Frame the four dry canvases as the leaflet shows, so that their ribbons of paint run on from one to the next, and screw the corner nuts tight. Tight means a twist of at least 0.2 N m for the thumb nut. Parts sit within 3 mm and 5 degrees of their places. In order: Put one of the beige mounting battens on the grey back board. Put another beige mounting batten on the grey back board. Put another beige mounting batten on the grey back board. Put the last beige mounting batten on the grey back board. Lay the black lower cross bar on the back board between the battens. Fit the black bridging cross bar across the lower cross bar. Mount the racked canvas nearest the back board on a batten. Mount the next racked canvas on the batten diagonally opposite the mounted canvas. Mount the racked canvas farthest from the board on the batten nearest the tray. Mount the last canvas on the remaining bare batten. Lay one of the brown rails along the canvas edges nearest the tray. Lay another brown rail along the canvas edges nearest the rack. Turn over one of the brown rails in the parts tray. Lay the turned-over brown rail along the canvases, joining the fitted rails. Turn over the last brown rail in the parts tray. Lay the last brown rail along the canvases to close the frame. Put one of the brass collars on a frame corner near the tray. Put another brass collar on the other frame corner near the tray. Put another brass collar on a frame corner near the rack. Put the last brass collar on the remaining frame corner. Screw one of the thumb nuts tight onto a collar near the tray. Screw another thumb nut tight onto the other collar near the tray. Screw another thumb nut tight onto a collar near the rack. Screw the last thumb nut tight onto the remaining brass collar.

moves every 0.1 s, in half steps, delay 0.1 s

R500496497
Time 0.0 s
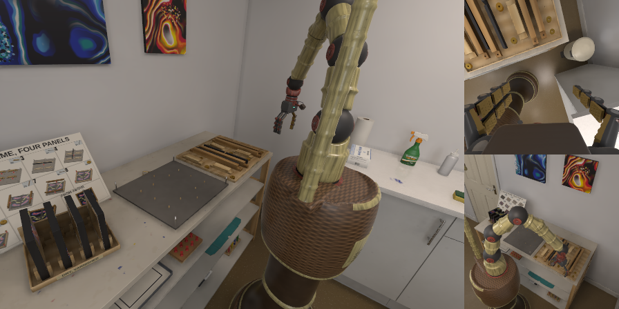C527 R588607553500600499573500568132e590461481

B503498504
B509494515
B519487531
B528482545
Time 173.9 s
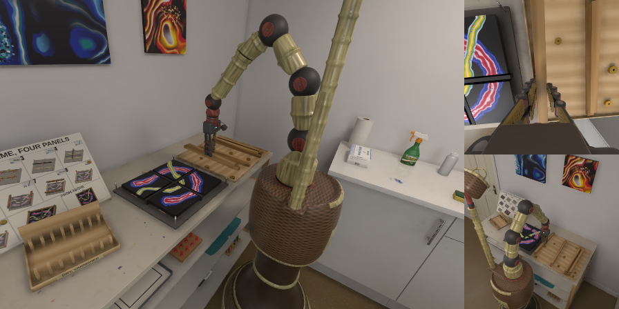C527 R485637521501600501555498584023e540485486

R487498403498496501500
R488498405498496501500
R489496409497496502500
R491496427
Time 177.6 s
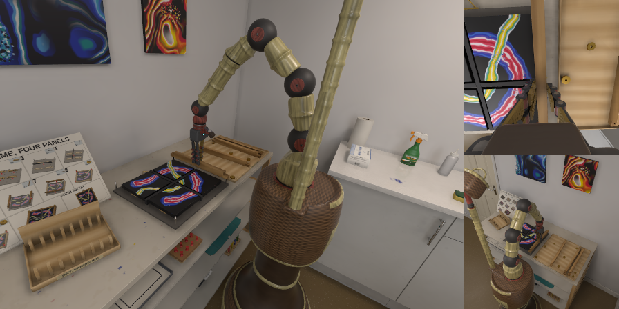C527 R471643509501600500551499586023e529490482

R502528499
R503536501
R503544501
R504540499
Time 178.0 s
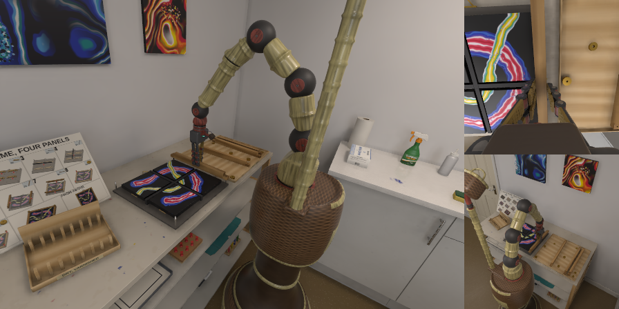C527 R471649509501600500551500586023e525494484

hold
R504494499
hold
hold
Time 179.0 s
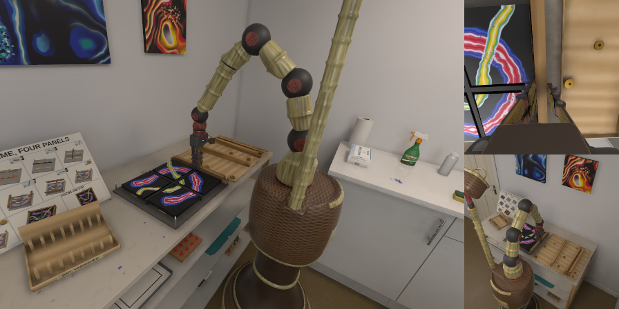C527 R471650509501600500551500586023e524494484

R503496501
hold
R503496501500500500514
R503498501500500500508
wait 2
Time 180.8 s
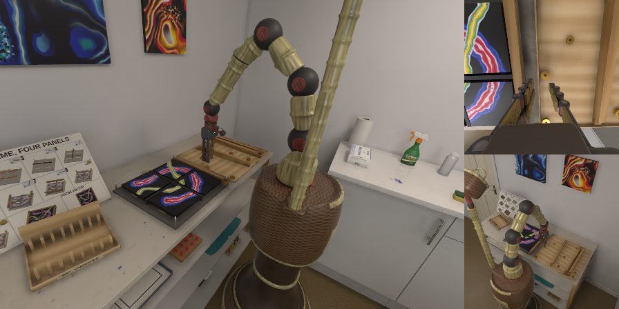C527 R488643524500600499550500587035e539488490

R590498580
R591496581502496499500
R590498580
R589496578502498499500
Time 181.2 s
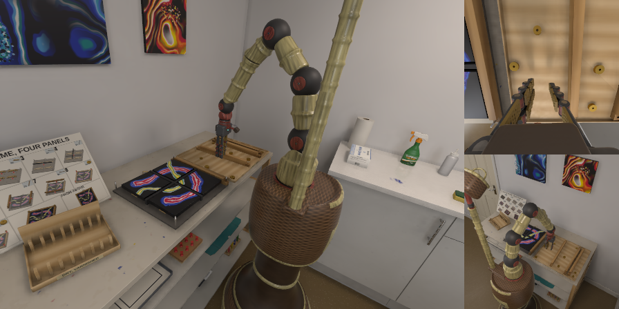C527 R505643540500600499547501588035e547488497

R577498567503498498500
R559496550
R536498529
R516498513
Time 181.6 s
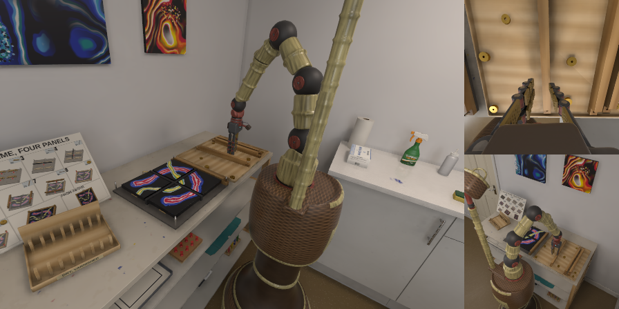C527 R519643552500600499547501588035e553488502

R504498502
hold
hold
R501496497500498500500
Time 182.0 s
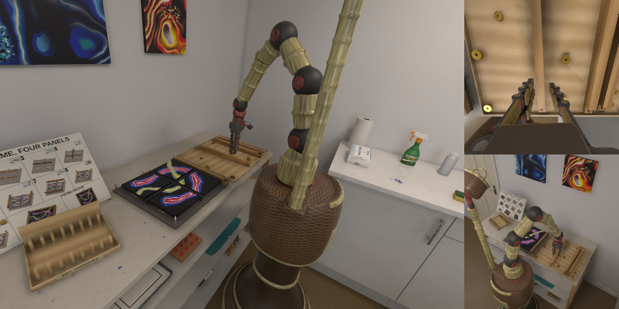C527 R520643553500600500547500589035e553488503

hold
R491500504
R470506512
R449512524
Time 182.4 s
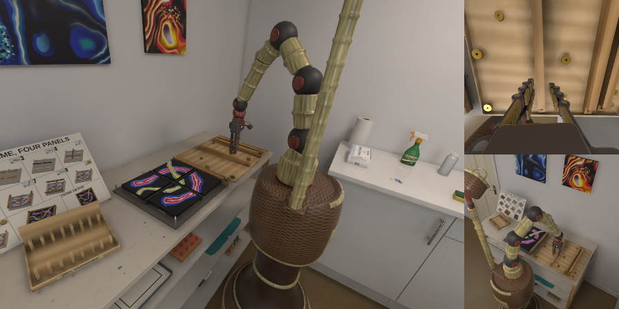C527 R519643553500600500546500589035e553488503

R433518529
R431522530
R438524526
R459526517
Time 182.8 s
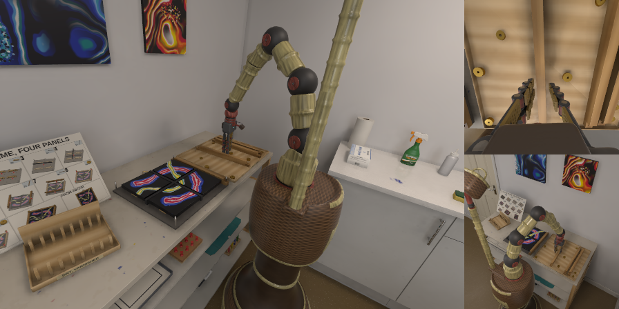C527 R506648560501600500546500589035e543496510

R481526508
R499520498
R503508498
hold
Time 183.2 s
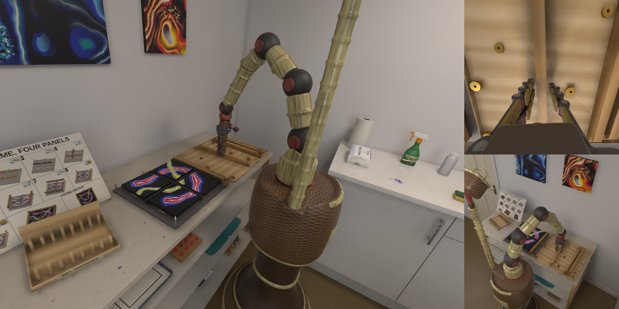C527 R502653561501600500546500589035e540499512

hold
R502498499500500500478
hold
hold
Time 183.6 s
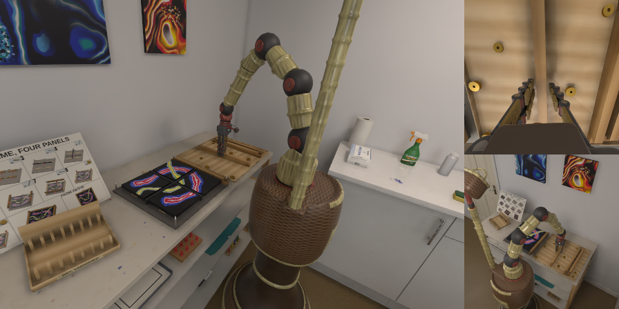C527 R502653561501600500546500589035e540499513

R501496497
hold
hold
hold
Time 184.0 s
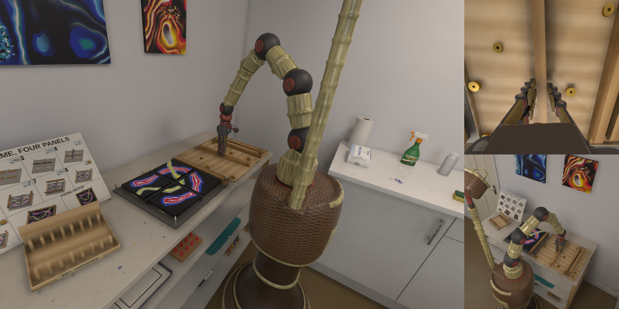C527 R502653561500600500546500589024e540499512

hold
hold
hold
hold
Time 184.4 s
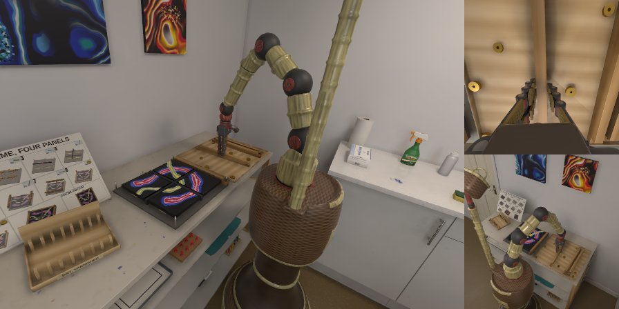C527 R502653561501600500546500589024e540499512

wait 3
R501496497
R498496497
Re487494509
hold
hold
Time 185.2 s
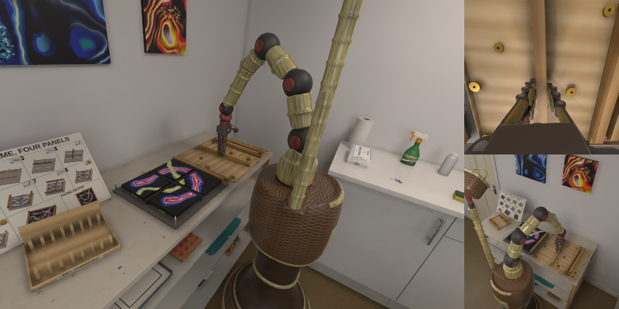C527 R501653561501600500546500589023e539499513

hold
R503470498
R502442496
R495418484
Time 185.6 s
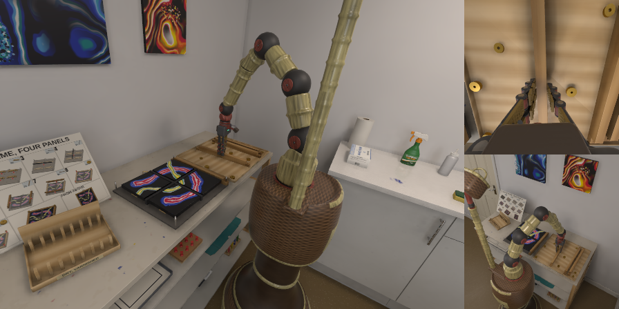C527 R501651561500600500546500589023e541496510

R488418463
R473440436
R463468417500502500500
R458492403
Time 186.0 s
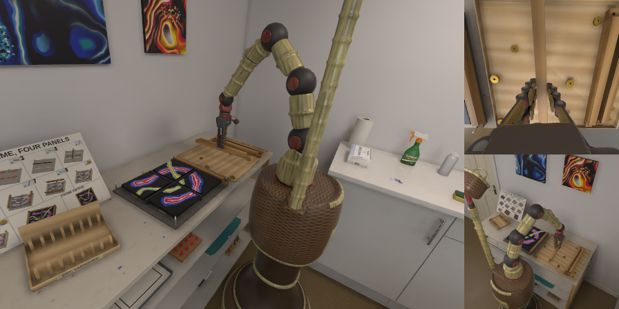C527 R498637553500600500546499589023e543489500

R458494403
R460496402
R461496404
R461496404498502501500
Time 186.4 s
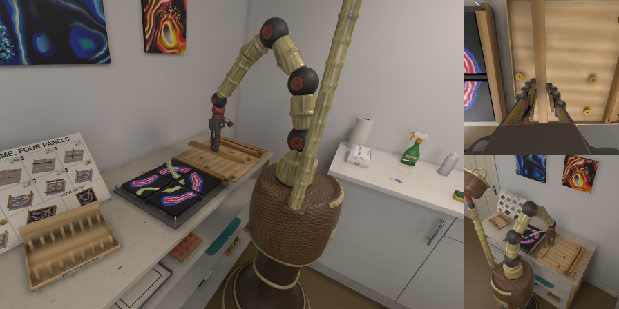C527 R490637534501600501547499588023e541486490

R459496405
R460498402
R458498403
R459496405
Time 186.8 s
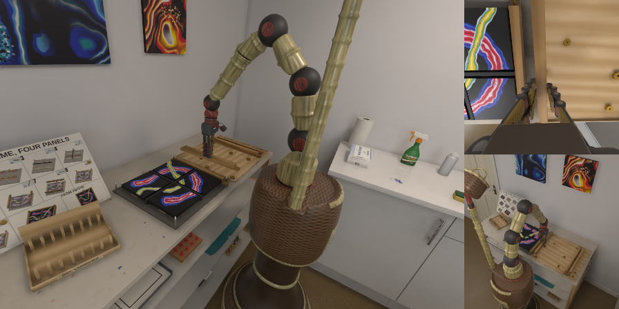C527 R481637515501600501548498588023e537486481

R459496405497502502500
R461496404
R461496404
R462496405
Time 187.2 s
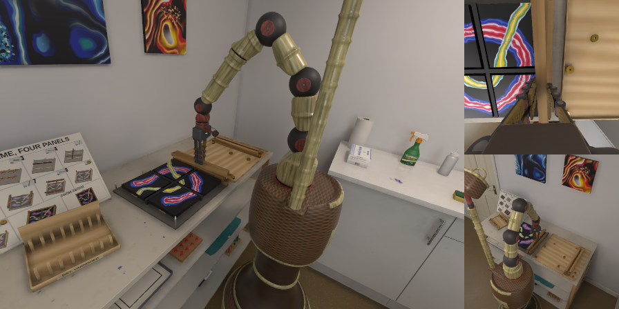C527 R473637496501600501549499587023e534486473

R460496406
R459496405497502499500
R459496405
R459498405
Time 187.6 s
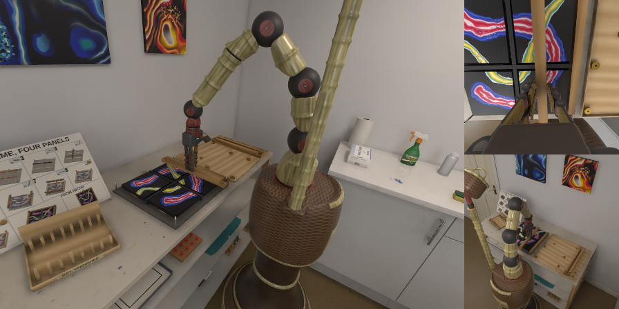C527 R465637477501600501549498587023e529487465

R460496406497500502500
R459496405
R461496404
R461496404498502501500
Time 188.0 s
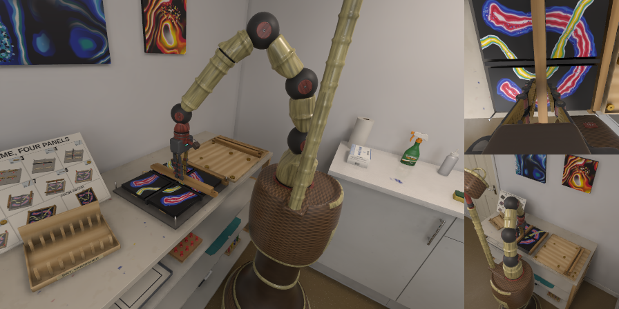C527 R457637461501600500550499587023e526489458

R459496405
R460496406
R464496411
R469496427
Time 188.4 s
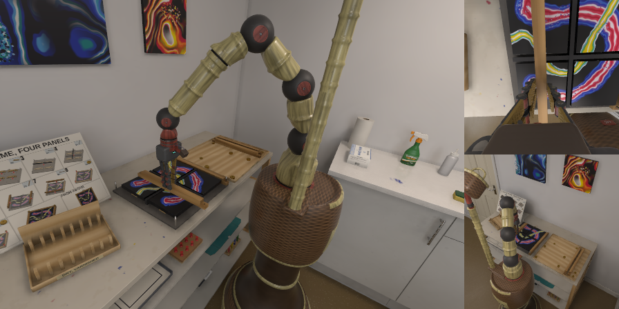C527 R449637441501600501550499586023e521492450

R479496447
R490494473
R496494491
R501494502498502501500
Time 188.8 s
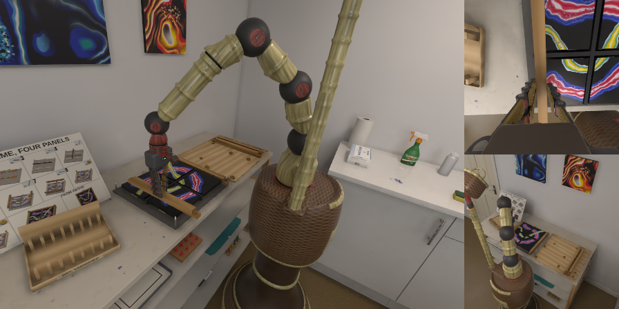C527 R444637430501600500550499586023e518494444

R503496501
hold
hold
R503496501
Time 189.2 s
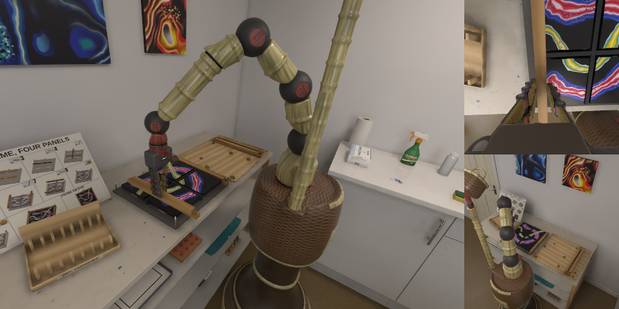C527 R444637430501600500551500586023e518495444

hold
R503496505
Re487496499
hold
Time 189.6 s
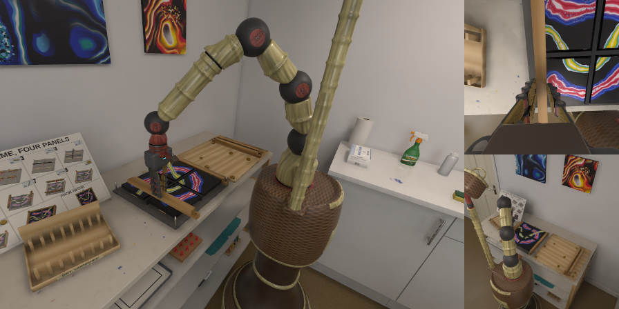C527 R444637430501600500551500586023e518494444

hold
R506496501
hold
R491496504
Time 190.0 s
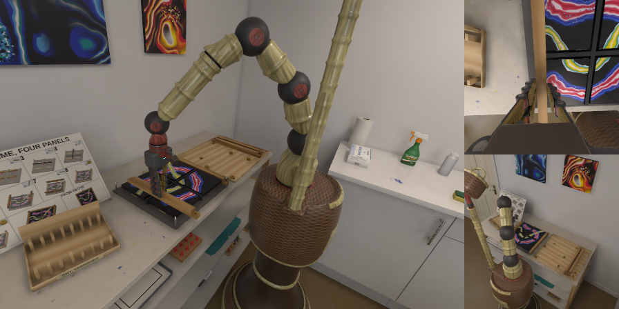C527 R444637430501600500551500586023e517494444

R464496504
R438498507
R420498509
R426498510501500502500
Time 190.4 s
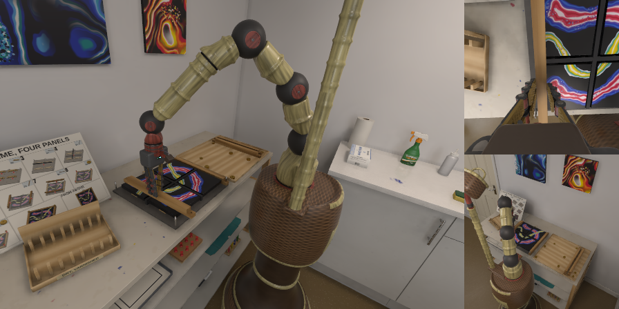C527 R435638431501600500551500586023e510499445

R443498508
R467498505
R487502502
R498504501
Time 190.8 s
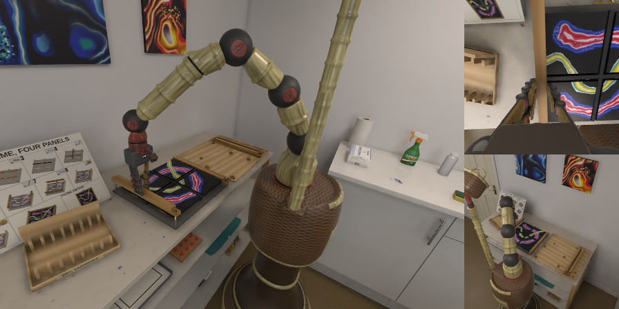C527 R425638432501600500551499586023e506503445

R503508501
R501506502
R501504502
hold
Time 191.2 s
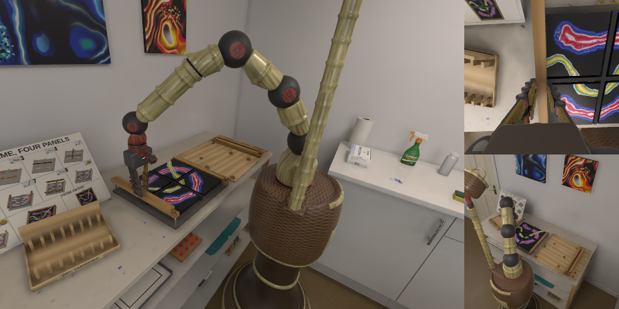C527 R424641433501600500551499586023e505504445

R503500501
R504500499
R506500498
R508502497
hold
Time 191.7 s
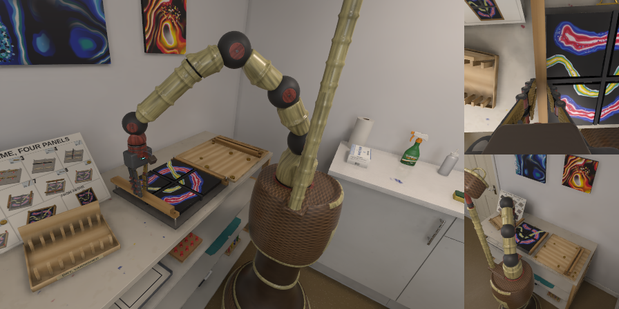C527 R424641433501600500551500586023e505504445

R507504500
R506508501
R504508502
hold
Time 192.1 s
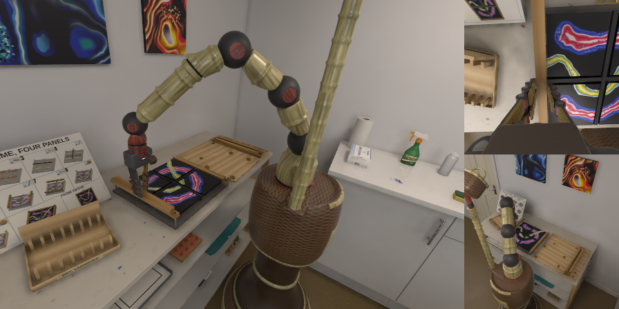C527 R424641432500600500551500586023e505504445

hold
R503504501
R504500502
R504496502
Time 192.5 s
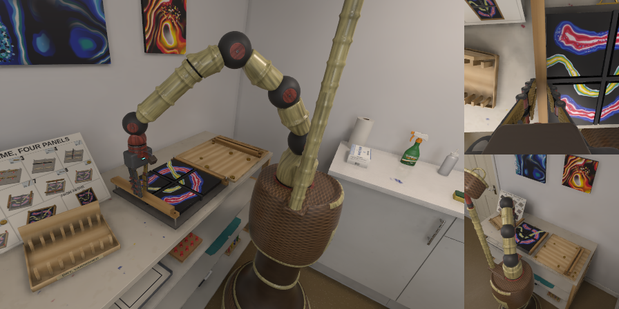C527 R424641432500600500551500586023e504505445

R504492502
R506494501
R507496500
R506496498
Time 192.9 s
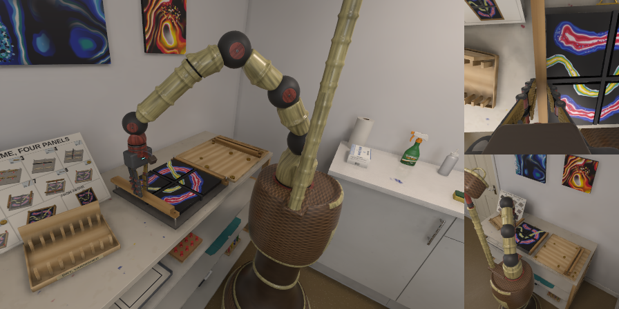C527 R424641433500600500551500586023e505504445

R504496499
R498496501
R496496505
hold
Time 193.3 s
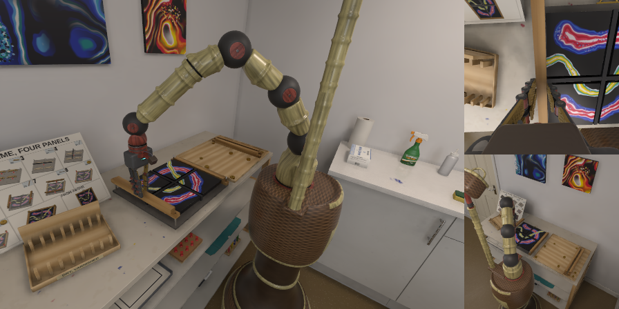C527 R424641432501600500551499586023e504505445

hold
R501496504
R503496505
hold
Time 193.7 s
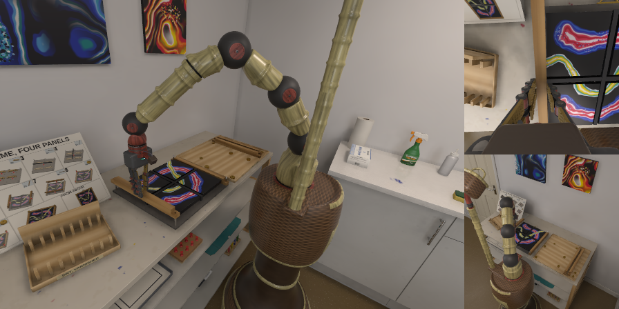C527 R424641433501600500551500586023e505505445

R502496503
R500496500
R498496497
R498496497
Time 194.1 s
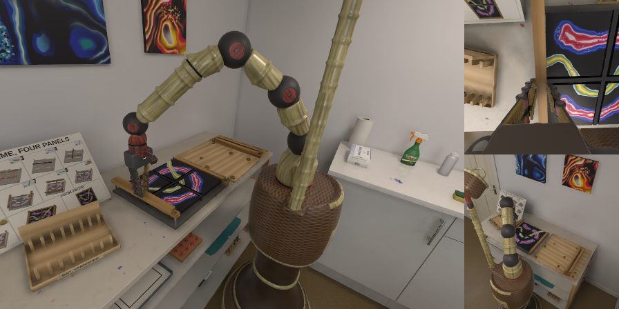C527 R424641433501600500551499586023e504505445

hold
R501494502
R502496503
R502498503
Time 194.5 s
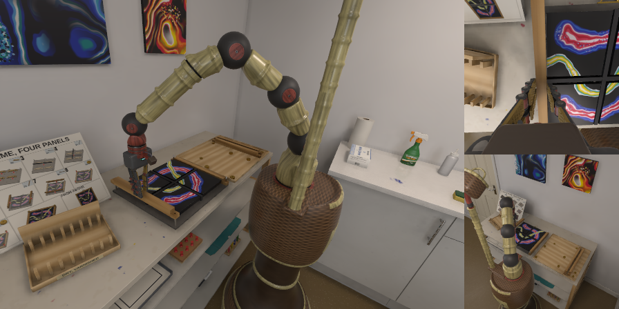C527 R424641432501600500551499586023e504505445

R502502503
hold
hold
hold
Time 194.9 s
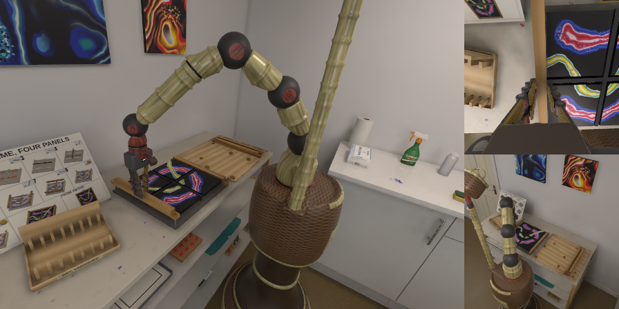C527 R424642432501600500551499586023e504505445

R501504502
R503516501
R503526501
R503530501
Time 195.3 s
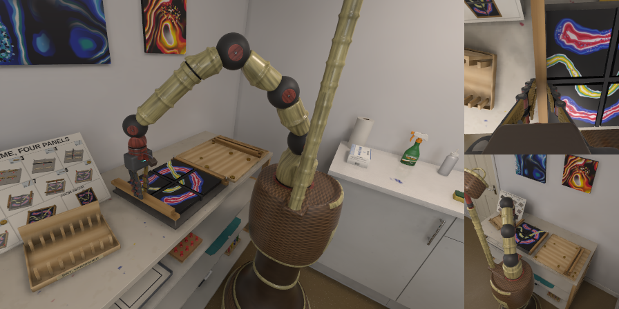C527 R424644432501600500551499586024e503506444

R501530502
R503522501
R503506501
R503500501501500502500
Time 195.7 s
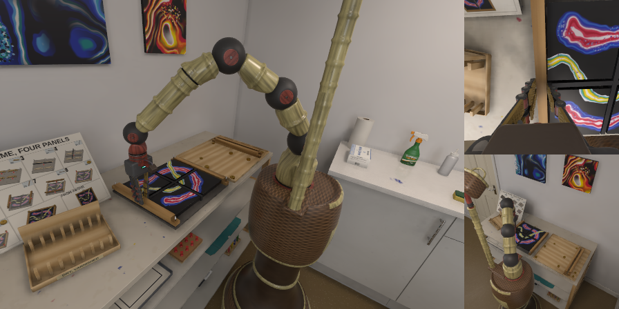C527 R424650432502600500551499586023e501509444

hold
hold
R503496501500500500515
R503494501500500500508
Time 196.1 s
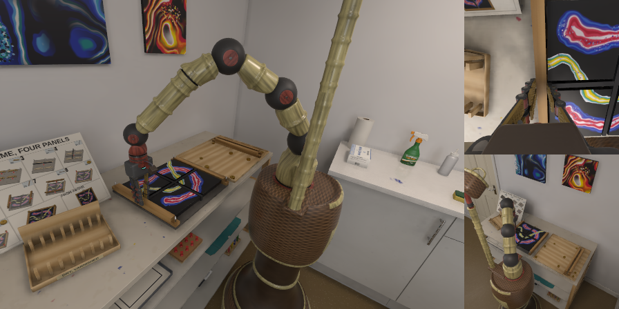C527 R424651432501600500551499586023e500510444

hold
hold
R503496501
hold
R504494502
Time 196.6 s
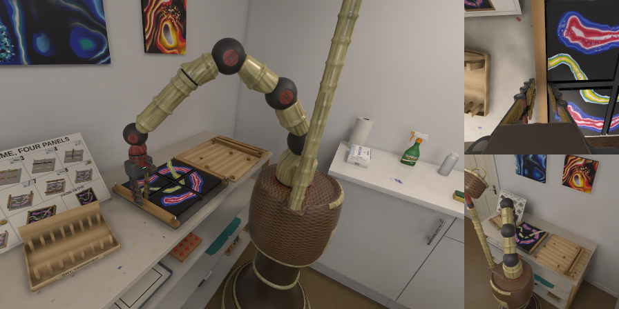C527 R424650432501600500551499586032e500510444

R507472507501500502503
R515452516
R539452541
R566472569
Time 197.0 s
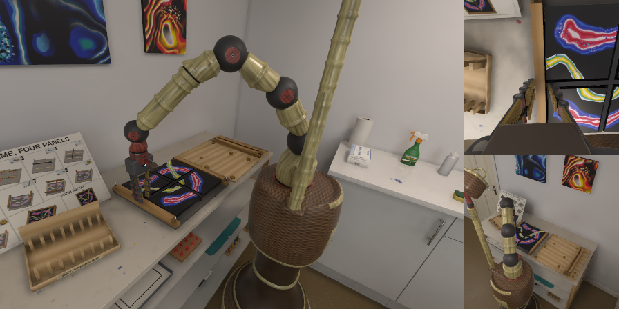C527 R425646434501600501551499586032e503506445

R581488588
R581494591
R580496589
R578498587
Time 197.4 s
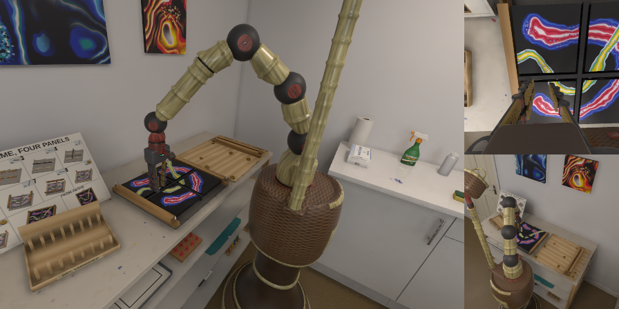C527 R441643451500600500551500586035e514496455

R581496588
R582496590
R582496590
R581498591
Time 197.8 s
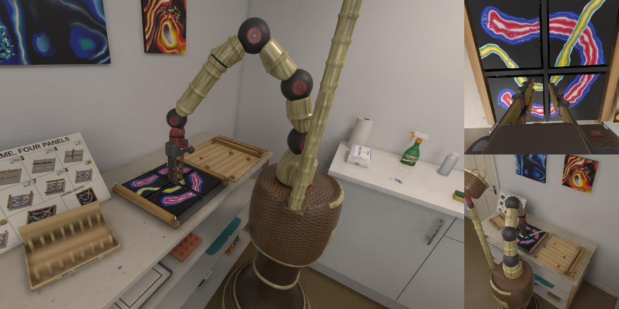C527 R457643468500600500551500586035e523491464

R581498591
R581498591
R582496590
R582496590
